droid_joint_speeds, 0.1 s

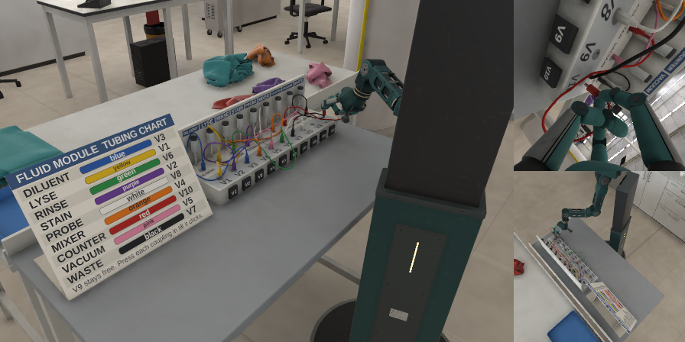R joints -43 5 100 9 -89 -27, 375 373 989, 28 80 -52, 17 49 85, 14, tips 0 29 106, 7 4 148, -7 4 149. Torso joints 835. Base. Camera -1025 65 1625, 78 32 -54, 38 -92 0

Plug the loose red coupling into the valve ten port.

[0.11, -0.07, -0.19, 0.23, 0.47, -0.22, 0.88, 0.000, 0.000, 0.000, 0.000, 0.000, 0.000, 0.000, 0.000, 0.000, 0.001, 0.000, 0.000, 0.00]
